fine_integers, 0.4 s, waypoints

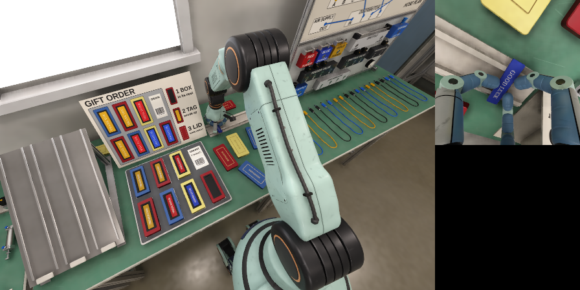R 542 -85 831, 0 0 -100, 2 100 0, 24, tips 0 -22 132, 16 10 132, -17 10 132. Base. Head -28 56. Camera 35 177 1516, 49 -26 -83, -47 -88 0
54205,-8476,83146,312,31391,11,2447,0,-2180,13224,1648,1027,13203,-1664,1014,13232,0,0,0,-4898,9766

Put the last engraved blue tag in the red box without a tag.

54208,-8482,83125,455,31403,-56,682,0,-1870,13059,1335,797,12969,-1316,715,12986,4,10,2,-4895,9766
